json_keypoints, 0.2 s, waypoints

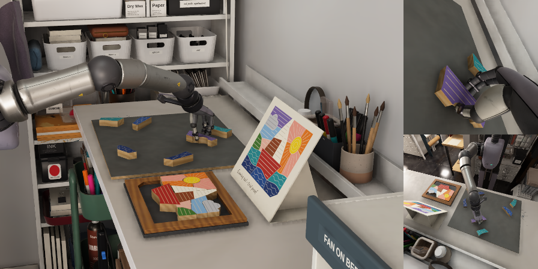R 656 54 29, 0 0 -100, 83 56 0, 22, tips 13 22 104, 20 57 105, 6 57 105, -8 34 53. Base. Camera 139 -1770 675, 26 91 -32, 96 -27 0
{"arm": {"points": [656.2, 53.5, 149.3, 638.5, 41.8, 29.3, 673.7, 65.5, 29.3], "thumb": [12.8, 22.0, 104.0], "index": [19.8, 57.3, 104.9], "middle": [5.6, 56.5, 104.9], "ring": [-8.3, 33.7, 53.4]}, "base": [0.0, 0.0, 0.000]}

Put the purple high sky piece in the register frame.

{"arm": {"points": [656.4, 53.4, 155.3, 645.0, 45.9, 35.3, 667.7, 61.1, 35.3], "thumb": [13.6, 32.1, 101.4], "index": [19.0, 52.6, 103.9], "middle": [5.4, 51.8, 103.6], "ring": [-8.3, 33.7, 52.3]}}
